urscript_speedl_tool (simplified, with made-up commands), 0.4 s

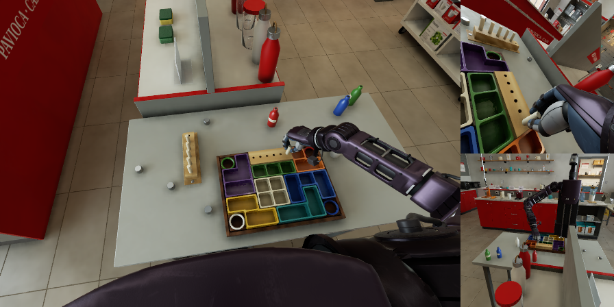R 200 614 359, -4 100 2, -63 -4 77, 5, tips 13 31 104, 20 49 105, 5 48 105, -9 36 47, -18 35 43. Base. Camera 699, 0 88 48, 100 0 0

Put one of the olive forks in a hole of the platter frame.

speedl(in_tool([0.000, 0.000, 0.000, 0.00, 0.00, 0.00]), a=5)
rq_move(179)
set_thumb([0.000, -0.040, 0.003])
set_index([0.001, 0.032, 0.003])
set_middle([0.000, 0.031, 0.002])
set_ring([0.001, 0.001, 0.003])
set_little([-0.001, -0.002, 0.003])
set_base([0.000, 0.000, 0.000])
